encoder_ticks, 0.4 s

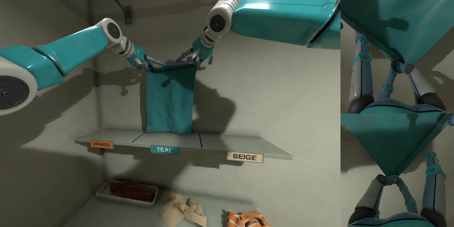R joints 86 37 -50 79 31 -63 53, 706 -109 1492, 95 15 -27, 26 4 96, 0, tips 0 -4 121, 75 0 122, 0 4 120, -75 0 122. L joints 75 19 -11 63 41 -56 -2, 740 95 1476, 83 -50 -26, -22 13 -97, 0, tips 0 2 123, 82 0 119, 0 -5 127, -75 0 122. Torso joints 677. Base. Head 0 8. Camera 169 0 1332, 99 0 -14, 0 -100 0
3030,2464,1483,2949,2400,1337,2654,0,0,-4,121,75,0,122,0,4,120,-75,0,122,2903,2263,1925,2769,2514,1414,2024,0,0,2,123,82,0,119,0,-5,127,-75,0,122,677,0,0,2048,2048,2139

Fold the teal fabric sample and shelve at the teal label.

3030,2465,1483,2950,2399,1336,2655,0,0,19,101,75,0,122,0,-28,89,-75,0,122,2902,2263,1925,2771,2512,1413,2026,0,0,-28,97,84,0,118,0,41,82,-75,0,122,677,0,0,2048,2048,2140
